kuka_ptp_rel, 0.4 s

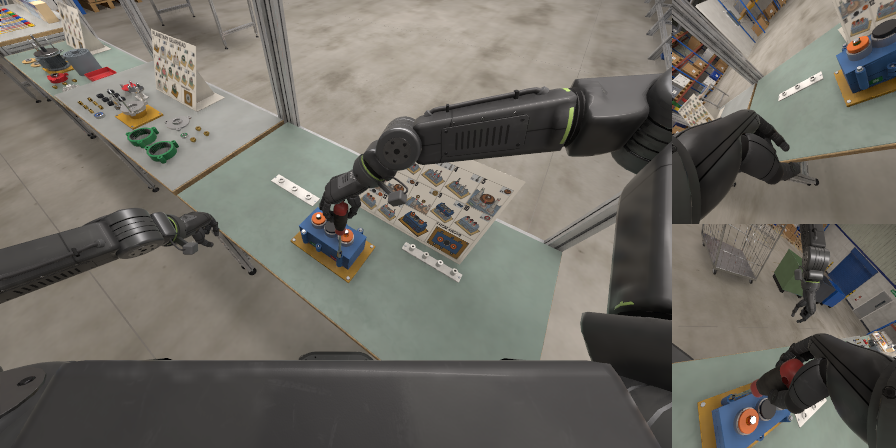R joints 109 34 -117 114 114 -35 -26, 419 -11 1146, 0 -3 -100, -1 100 -3, 25, tips 12 20 104, 21 59 105, 5 56 104, -8 34 51, -18 33 46. L joints 44 87 -71 127 42 -42 50, 421 323 1043, 0 0 -100, -99 17 0, 10, tips 13 -24 105, 13 -56 106, 5 -37 62, -9 -34 55, -18 -33 50. Torso joints 892. Base. Head 0 56. Camera 124 0 1550, 56 0 -83, 0 -100 0

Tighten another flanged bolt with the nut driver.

R: PTP_REL {A1 0.07, A2 -0.46, A3 1.66, A4 9.70, A5 -45.21, A6 -11.96, A7 69.74}
R: GRIP(9.9)
R: SET_ring({ring_x 0.1, ring_y -0.1, ring_z -2.1})
R: SET_little({little_x -0.2, little_y 1.2, little_z -2.2})
L: PTP_REL {A1 0.00, A2 -0.27, A3 -0.01, A4 0.03, A5 -0.27, A6 -0.31, A7 0.20}
L: GRIP(9.6)
SET_torso({t1 0.8})
